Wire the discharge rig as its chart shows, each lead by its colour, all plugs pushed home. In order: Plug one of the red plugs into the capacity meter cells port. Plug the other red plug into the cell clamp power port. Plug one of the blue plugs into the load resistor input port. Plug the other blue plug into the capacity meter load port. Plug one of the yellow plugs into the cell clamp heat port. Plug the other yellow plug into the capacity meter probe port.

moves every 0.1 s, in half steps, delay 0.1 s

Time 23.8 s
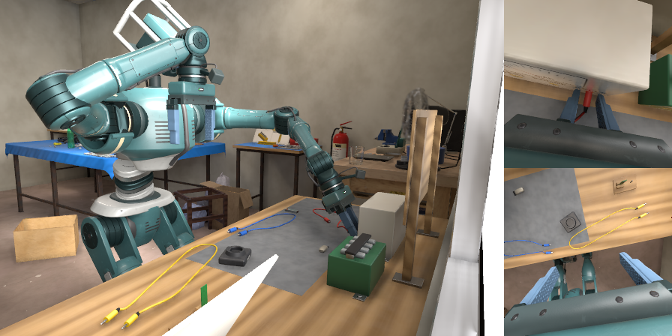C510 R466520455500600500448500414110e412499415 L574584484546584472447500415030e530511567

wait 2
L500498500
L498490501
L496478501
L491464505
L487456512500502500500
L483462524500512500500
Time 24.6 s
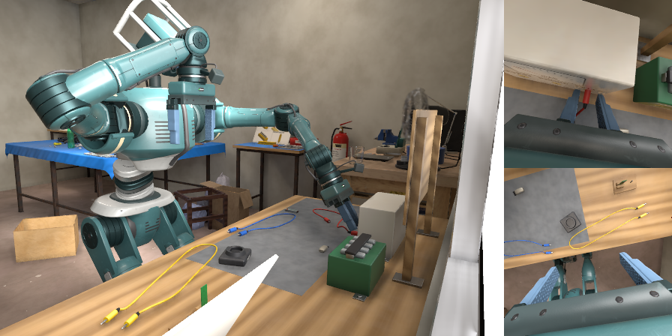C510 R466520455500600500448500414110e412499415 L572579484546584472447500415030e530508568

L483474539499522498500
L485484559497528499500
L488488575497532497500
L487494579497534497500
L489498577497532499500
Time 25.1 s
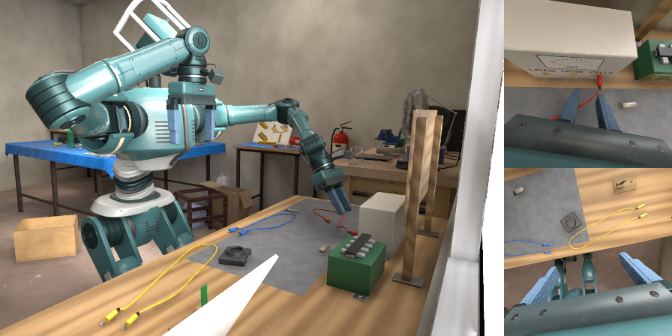C510 R466520455500600500448500414110e412499415 L568573499540583460429500429030e533503588

L489504573498532501500e488496588
L490508568500532500500
L490512568500532500500
L491518570501532502500
L491522572501534502500
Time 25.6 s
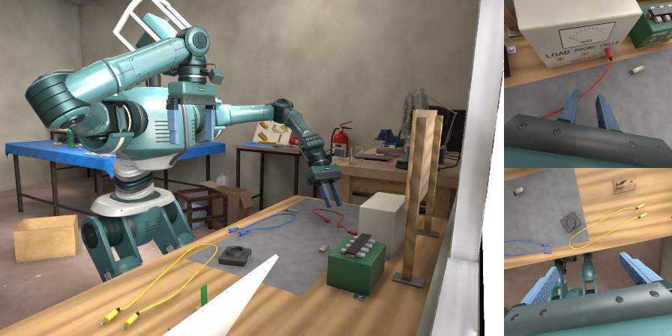C510 R466520455500600500448500414110e412498415 L565574518526582449411500454030e529503611

L493522569500532500500
L497520556500528500500
L499520542500522500500
L501516529500514500500
L499510517502508499500
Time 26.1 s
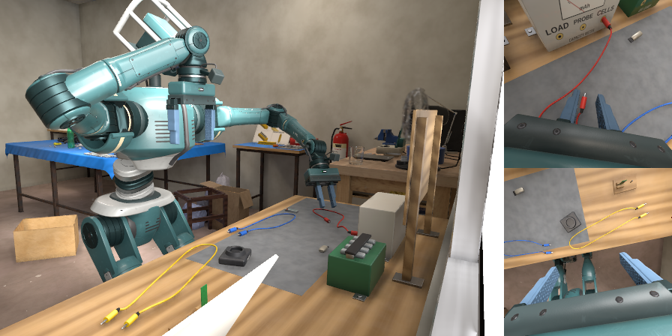C510 R466520455500600500448500414110e412498415 L564580534513582444403499476030e523508626

L499504509502504499500
hold
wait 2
L500502500
L500506500
L500512500
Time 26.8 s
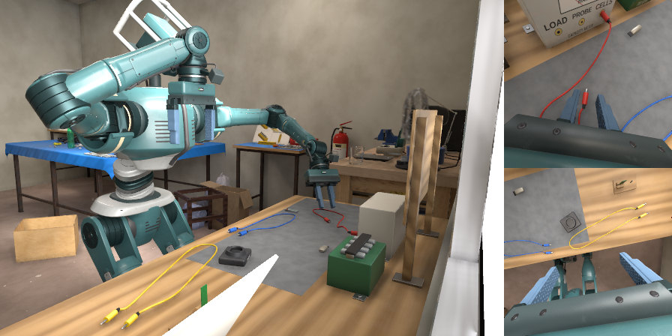C510 R466520455500600500448500414110e412498415 L563581535512582444402500479030e522509627

L502516499
L502520499
L499524498500498500500
L500528500
L502528499
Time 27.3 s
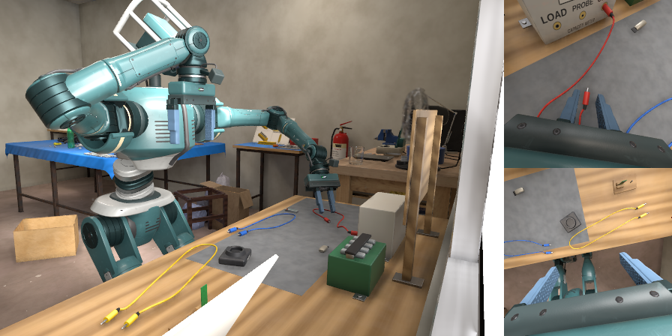C510 R466520455500600500448500414110e412498415 L564585535512582444402500479030e523511626

L502522499
L500516500498498501500
L500510500
L501508502
hold
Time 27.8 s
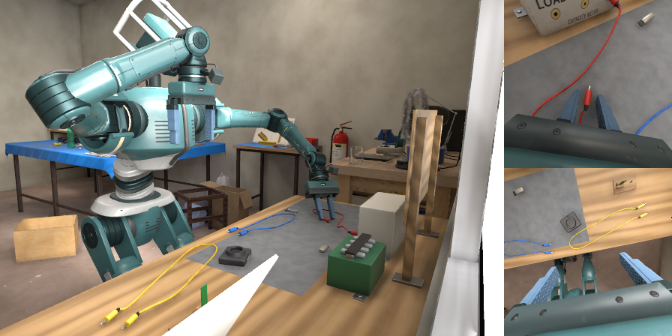C510 R466520455500600500448500414110e412498415 L564591535512582444403499477030e524513625

hold
hold
L502500499502500499470
hold
L500500500500500500500
hold
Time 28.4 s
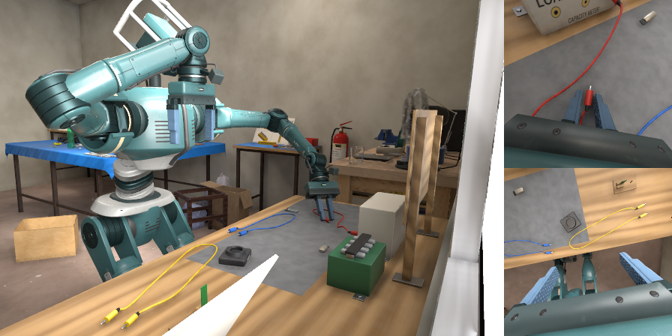C510 R466520455500600500448500414110e412498415 L564591535513582445403500478018e524513624

hold
hold
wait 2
L499492498
L498484494
L496474489500498500500
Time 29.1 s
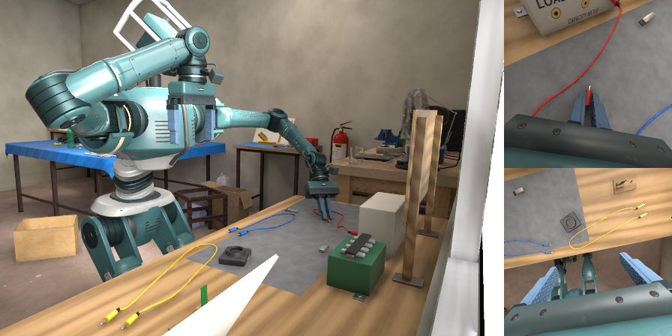C510 R466520455500600500448500414110e412498415 L564590535513582444403500477011e524513625

Re500502500 L494468481500494500500e503478495
L488472470499492498500
L484480461499488498500
L479488454500486500500
L476490449500484500500
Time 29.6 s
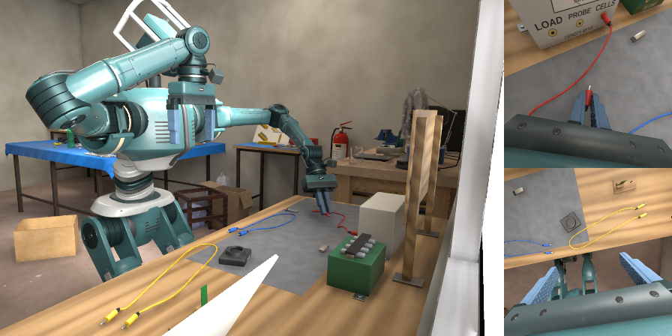C510 R466520455500600500448500414110e412499415 L561584527517582445405500470011e525508622

L467494441500484500500
L462496439500484500500
L459496437500484500500e517498448
L459496437498484501500
L461498435498484501500
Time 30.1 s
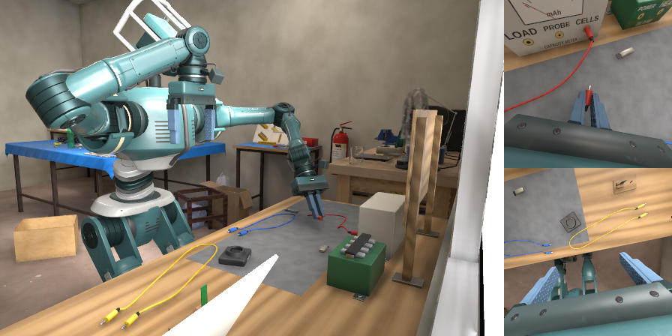C510 R466520455500600500448500414110e412498415 L552582511525582448410501457011e530507610

L462500432501484502500e513508429
L464498432500484500500
L467498435500482500500
L469500436500480500500
L470500432500480500500e498508415
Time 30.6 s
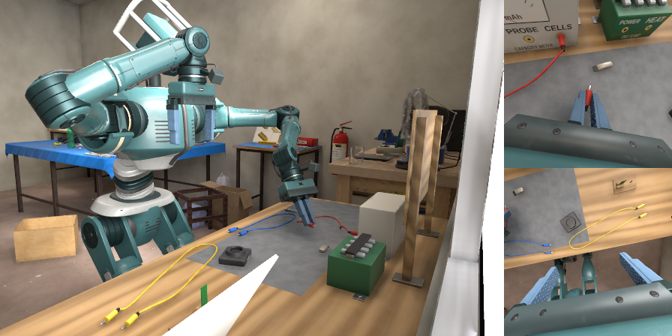C510 R466520455500600500448500414110e412498415 L542582494533582453418500443011e533510591

L470500430500480500500
L471496429500478500500
L470498432500478500500
L471502434499478498500
L478502442499480498500e474506424
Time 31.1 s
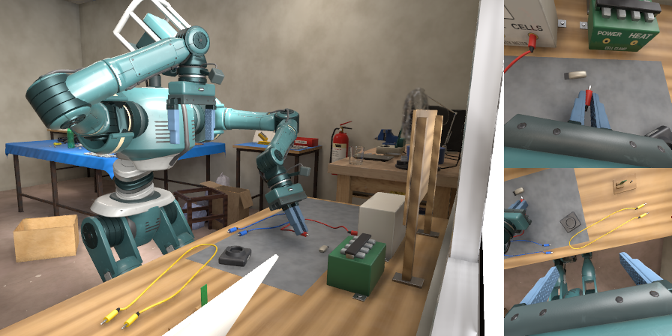C510 R466520455500600500448500414110e412498415 L534582475541582461431500428011e530513568

L486502448498480501500
L504502453498484501500
L522504455500490500500
L542506455500492500500
L558506459500492500500
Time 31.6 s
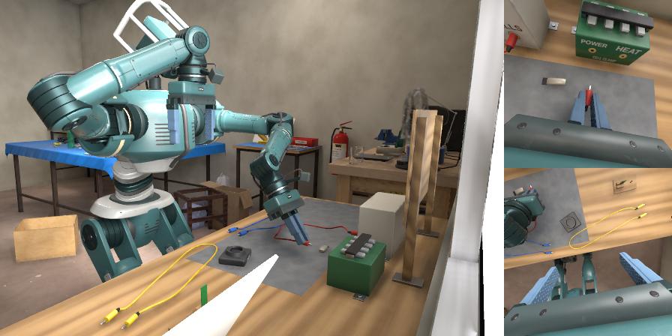C510 R466520455500600500448500414110e412499415 L535583461547582467442500418011e523516551

L559506467500492500500
L552504473499494498500
L538504480
L522502489
L509500495498498501500
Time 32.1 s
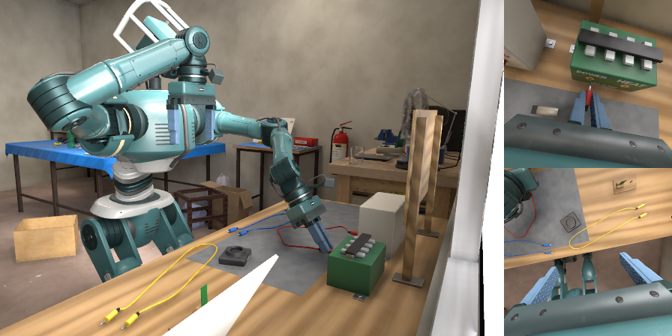C510 R466520455500600500448500414110e412499415 L548584454549582470447500415011e518520543

hold
L500500500500500500500
hold
Re494492500
L502500499
L506502498
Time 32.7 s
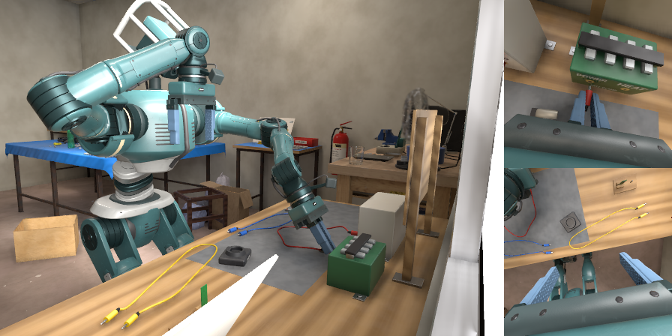C510 R466520455500600500448500414110e412499415 L549584453549582470447500415011e518520542

L506504498
L504504499
L502502499
hold
hold
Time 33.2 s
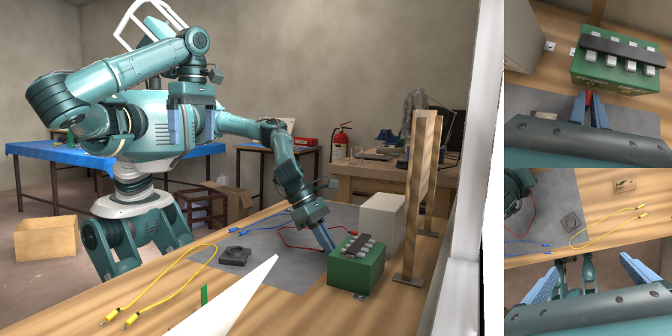C510 R466520455500600500448500414110e411498415 L550585453549582470447500415011e517521542

hold
L502500499
L506500498
L505500496
L505498496
L507498496
hold
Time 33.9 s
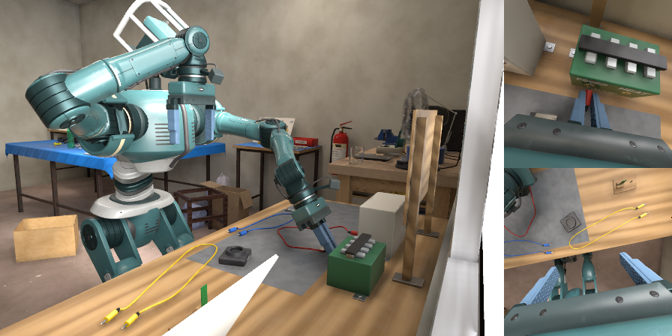C510 R466520455500600500448500414110e411498415 L551585453548582470447500415011e517521541

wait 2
L505500496
L508500498
hold
L508498498
L508496498
L505498496
hold
L506498494
hold
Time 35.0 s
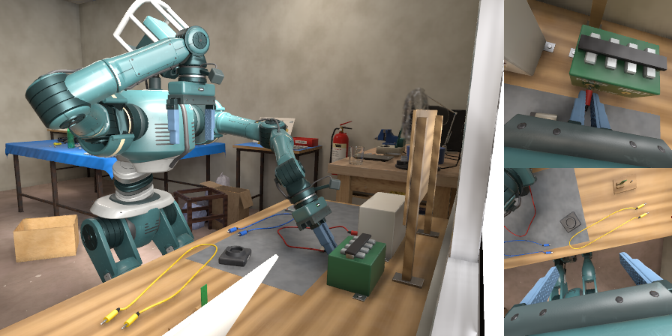C510 R466520455500600500448500414110e412498415 L551585452548582470447500415011e517521541

L505502496
hold
L507502496
L508504498
hold
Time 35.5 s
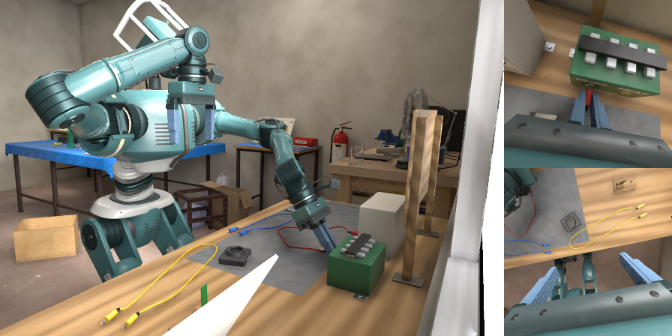C510 R466520455500600500448500414110e412498415 L551585452548582470447500415011e516521541

L508504500
L509504501
L509502503
hold
L511498501
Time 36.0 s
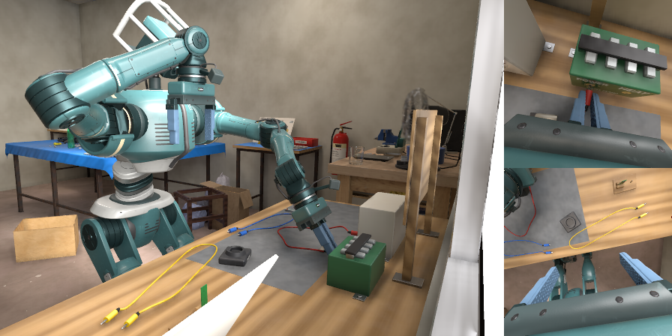C510 R466520455500600500448500414110e411498415 L551585453548582469447499415011e517521542

L511496501
L508494500
L508492500
L508492498
L507494496
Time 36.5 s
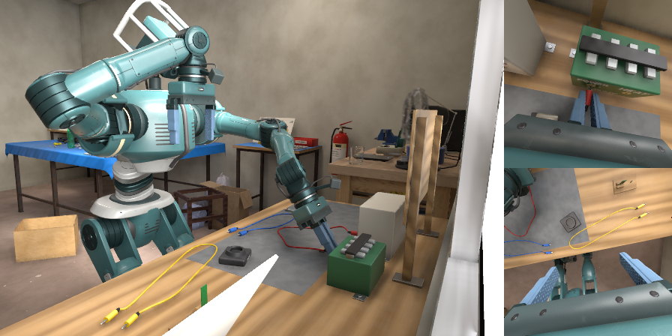C510 R466520455500600500448500414110e412498415 L551585453548583470447500415011e517521542

L507500496
hold
L506502498
L508500498
L508500498500500500500
L510500497
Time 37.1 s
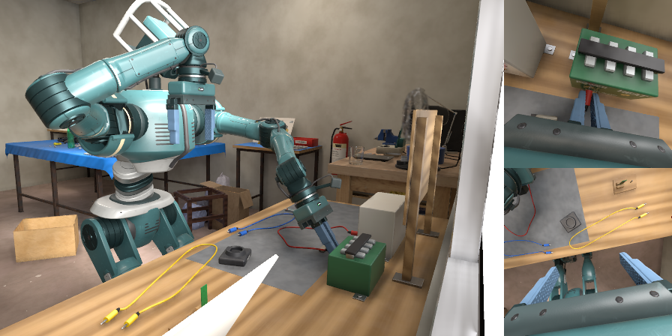C510 R466520455500600500448500414110e412498415 L551584452548582470447500415011e517521541

L510502497
L511502496500500500500
L511502496
L513500496500498500500
hold
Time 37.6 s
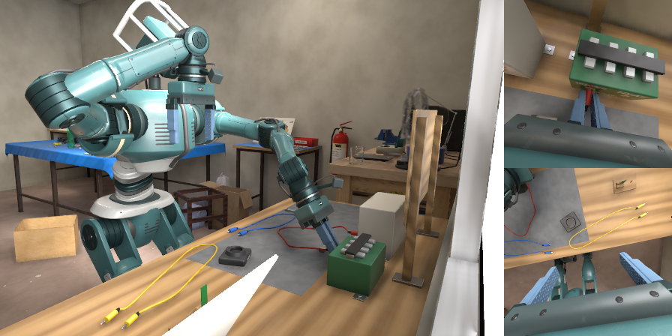C510 R466520455500600500448500414110e411498415 L552584452547583470447500415011e516521540

L513502496500500500500
hold
L511500496502500499500
hold
L511502496500498500500
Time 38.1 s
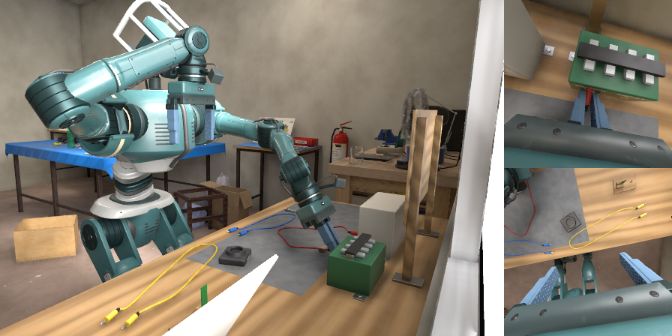C510 R466520455500600500448500414110e412498415 L553584451546584472447500415011e515521539

L513502496
L514502498500500500500
L502502499500500500500
hold
hold
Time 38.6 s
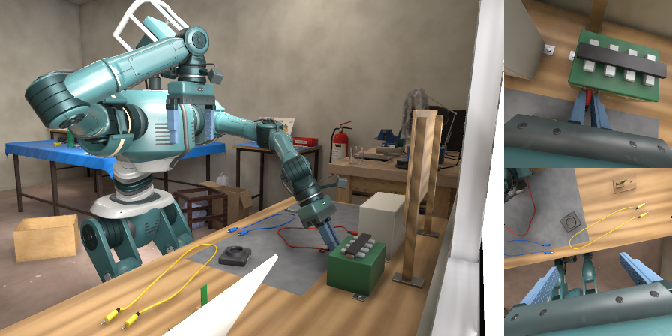C510 R466520455500600500448500414110e411498415 L553584451545585472448500415011e515521539

hold
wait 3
L500502500
L498502501
hold
L496502501
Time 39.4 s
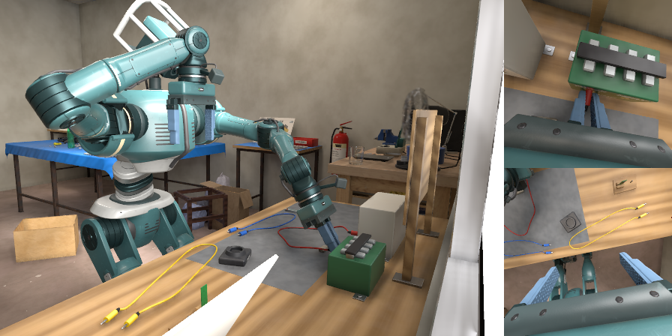C510 R466520455500600500448500414110e412498415 L553584451546584472448500415011e515521539

hold
L494502502
L495502504
L500500500500500500500
hold
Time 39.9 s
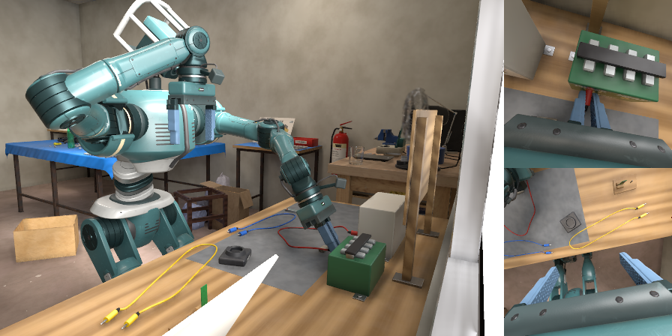C510 R466520455500600500448500414110e412498415 L553584451546584472448500415011e515521539

hold
hold
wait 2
L500500500500500500519
hold
hold
